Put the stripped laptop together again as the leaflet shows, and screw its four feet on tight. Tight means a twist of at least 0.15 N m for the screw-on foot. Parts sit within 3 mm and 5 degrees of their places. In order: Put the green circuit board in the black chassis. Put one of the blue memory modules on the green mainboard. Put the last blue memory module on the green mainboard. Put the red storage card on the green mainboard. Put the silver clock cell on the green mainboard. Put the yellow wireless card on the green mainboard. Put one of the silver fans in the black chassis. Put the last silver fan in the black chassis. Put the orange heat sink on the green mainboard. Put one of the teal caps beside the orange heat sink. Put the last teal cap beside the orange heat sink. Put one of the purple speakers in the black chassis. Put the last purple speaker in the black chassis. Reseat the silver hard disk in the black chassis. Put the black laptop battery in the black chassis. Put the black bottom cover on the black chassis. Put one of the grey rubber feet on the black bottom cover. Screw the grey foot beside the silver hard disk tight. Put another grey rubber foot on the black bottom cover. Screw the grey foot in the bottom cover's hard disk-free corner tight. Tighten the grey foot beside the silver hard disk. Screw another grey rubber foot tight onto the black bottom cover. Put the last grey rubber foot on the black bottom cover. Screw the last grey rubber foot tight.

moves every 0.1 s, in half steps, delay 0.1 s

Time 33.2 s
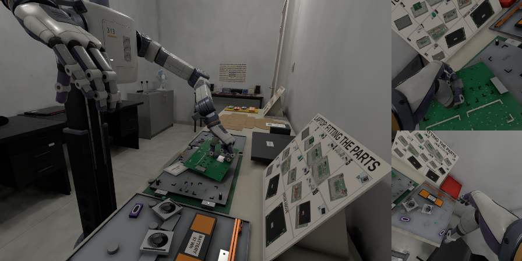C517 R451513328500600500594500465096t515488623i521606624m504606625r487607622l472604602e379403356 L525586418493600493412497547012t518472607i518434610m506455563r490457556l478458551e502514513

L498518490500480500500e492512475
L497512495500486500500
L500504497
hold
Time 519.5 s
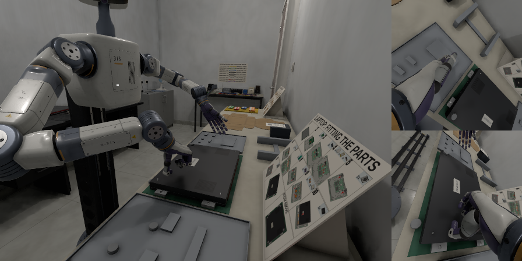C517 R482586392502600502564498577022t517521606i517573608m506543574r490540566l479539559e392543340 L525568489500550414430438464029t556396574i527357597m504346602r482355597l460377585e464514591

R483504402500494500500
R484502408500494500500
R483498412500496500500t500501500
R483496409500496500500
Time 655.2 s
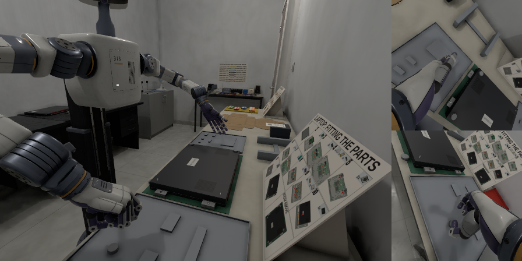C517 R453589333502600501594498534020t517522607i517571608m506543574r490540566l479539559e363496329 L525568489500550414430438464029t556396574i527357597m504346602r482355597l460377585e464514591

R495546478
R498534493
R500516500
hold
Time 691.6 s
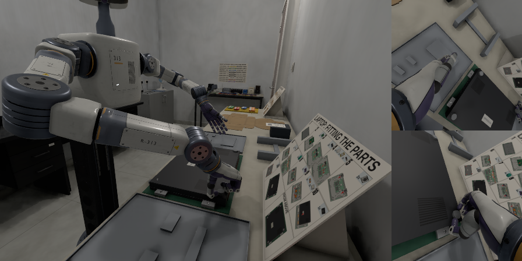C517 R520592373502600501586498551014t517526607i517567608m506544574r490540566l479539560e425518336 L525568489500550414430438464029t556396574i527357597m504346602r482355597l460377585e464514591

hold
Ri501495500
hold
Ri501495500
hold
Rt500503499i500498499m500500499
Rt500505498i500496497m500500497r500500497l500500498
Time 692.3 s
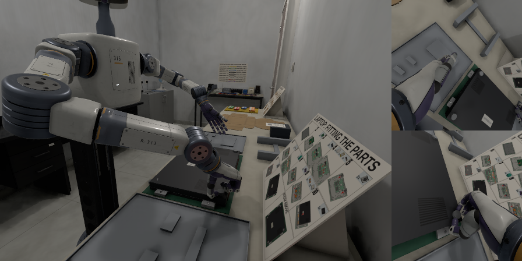C517 R520592373502600501586498551010t517528607i518562608m506544574r490540566l479539560e425518336 L525568489500550414430438464029t556396574i527357597m504346602r482355597l460377585e464514591

Rt501506498i501495497l501500497
Rt501506498i501494498m500500497r500500497
Rm500500497r500500497l501501497
Rt500505498m500500497
Rm500500497r500500497l500500498
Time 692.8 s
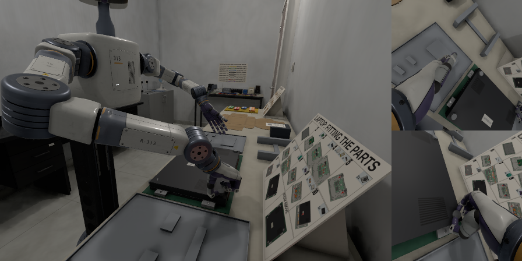C517 R519592373502600501586498551009t518529607i518562608m507544570r490540562l479539556e424518336 L525568489500550414430438464029t556396574i527357597m504346602r482355597l460377585e464514591

Rm500500497r500501497l500500498
hold
Rm500500497r500501497l500501498
hold
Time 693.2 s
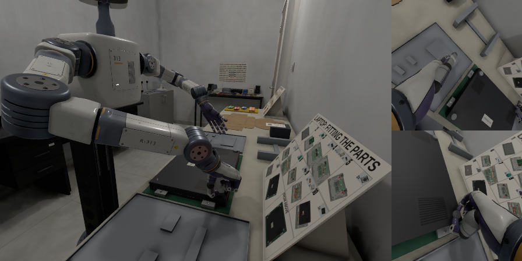C517 R519592373502600501586498551009t518529607i518562608m507544566r490541559l479540553e424518336 L524568489500550414430438464029t556396574i527357597m504346602r482355597l460377585e464514591

hold
Rm500501498r500501499l500501499
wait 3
Rt501504498i501497498m500500501r500500501l500500501
Rt500499500i500503500m500500502r500499502
Rt500497500i501505500m500500503r500499503l500499502
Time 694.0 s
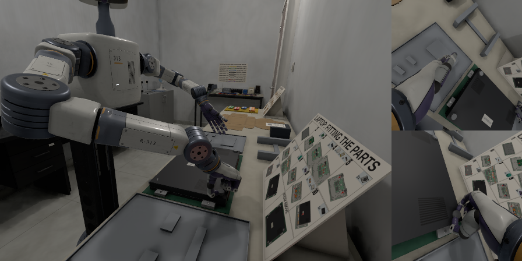C517 R519592372502600501586498551010t518529607i518564608m507545564r490542558l478541552e424518336 L524568489500550414430438464029t556396574i527357597m504346602r482355597l460377585e464514591

Rt496498500i504503500m500500503l501499502
Rt491500500i509500500r500500502l501499502
R500500500t488502500i511496500m500500502
Rt490504500i508495500r500500502l500500501
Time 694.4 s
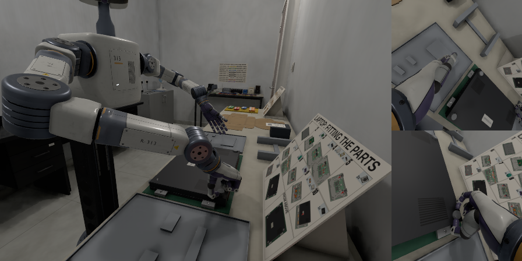C517 R520592373502600501586498551012t510527607i527565608m507545567r490541560l479540554e424518336 L525568489500550414430438464029t556396574i527357597m504346602r482355597l460377585e464514591

Rt496505499i502495499m500500502l500500501
Rt502507499i497493499l500500501
Rt505509498i495492497
Rt506507499l500500501
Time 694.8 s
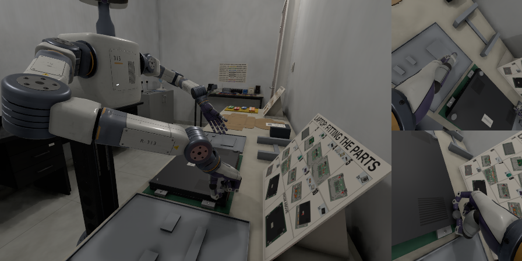C517 R520592373502600501586498551004t506533607i528559607m507545569r490541562l478540556e424518336 L525568489500550414430438464029t556396574i527357597m504346602r482355597l460377585e464514591

Rt506505499i496495498r500500501
Rt507505498
Rt507505497i495495497m500500501
Rt508505497i495495497
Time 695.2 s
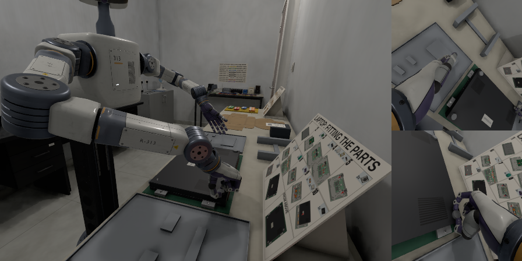C517 R519591372502600501586498551005t509532608i526560609m507545569r490541563l478540556e424518336 L525568489500550414430438464029t556396574i527357597m504346602r482355597l460377585e464514591

Rt509504497i494495497
Rt509505496i495494496
Rt508505496i496493496
hold
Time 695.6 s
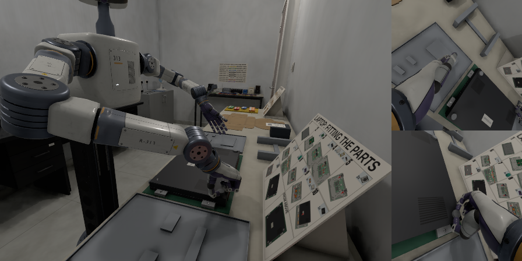C517 R519591372502600501586497551008t517531607i519563609m507545570r490541563l478540556e424518335 L524568489500550414430438464029t556396574i527357597m504346602r482355597l460377585e464514591

Rt503498499i499499499
Rt501497500i499503500
Rt501497500i499504500
Rt498498500i501503500
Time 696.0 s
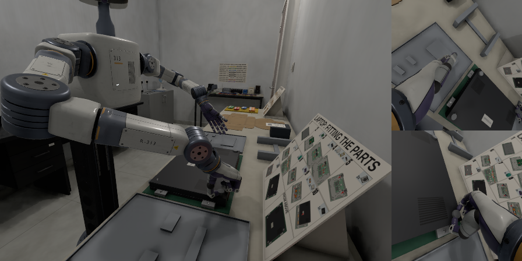C517 R520592372502600501586498551013t519527607i517565608m507545570r490541563l478540556e424518336 L525568489500550414430438464029t556396574i527357597m504346602r482355597l460377585e464514591

Rt493500500i507501500
Rt488502500i512497500
Rt487503500i511496500
Rt493504499i506495499
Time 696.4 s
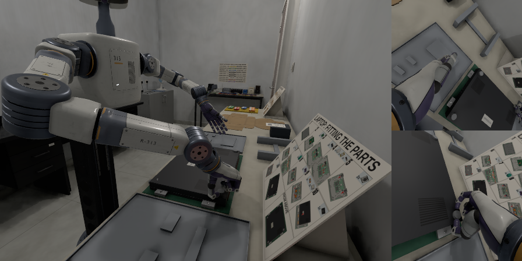C517 R520592373502600501586498551011t507528607i529564608m507545570r490541563l478540556e424518336 L525568489500550414430438464029t556396574i527357597m504346602r482355597l460377585e464514591

Rt500506499i500493499
Rt505509498i496491497
Rt506509498i495492497
Rt506506499i496495498
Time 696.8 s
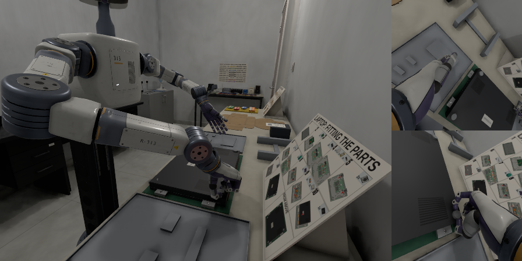C517 R520592372502600501586498551003t507533607i529558607m507545570r490541563l478540556e424518336 L525568489500550414430438464029t556396574i527357597m504346602r482355597l460377585e464514591

Rt506505498
Rt507505498i495496498
Rt508505497i495496497
Rt509504497i494495497
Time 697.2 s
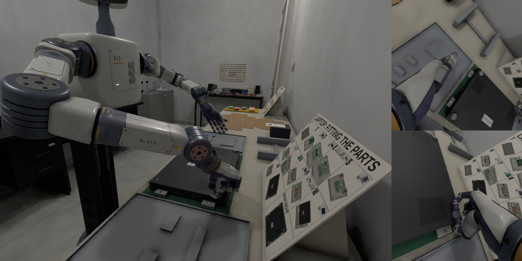C517 R519591372502600501586498551005t509532608i526561609m507545570r490541563l478540556e424518336 L524568489500550414430438464029t556396574i527357597m504346602r482355597l460377585e464514591

Rt509505496i495494496
Rt508505496i495493496
Rt507505496
Rt505506497i499492497
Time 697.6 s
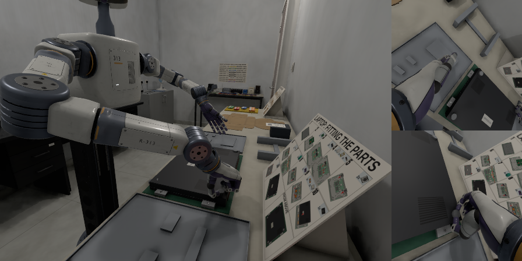C517 R519591372502600501586497551008t517531607i518563609m507545570r490541563l478540556e424518335 L525568489500550414430438464029t556396574i527357597m504346602r482355597l460377585e464514591

Rt502498499i499501499
Rt502497499i499504499
Rt500497499i500504499
Rt495499500i505502500
